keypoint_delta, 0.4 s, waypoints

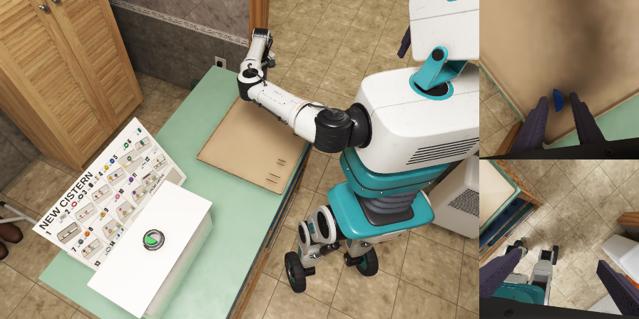R 591 670 875, 0 100 0, 98 0 21, 128. L 77 991 1036, 0 100 0, -79 0 -62, 37. Base. Camera 1849, 0 83 55, 100 0 0

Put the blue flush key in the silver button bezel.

L500500500529500523471500478 B500500500
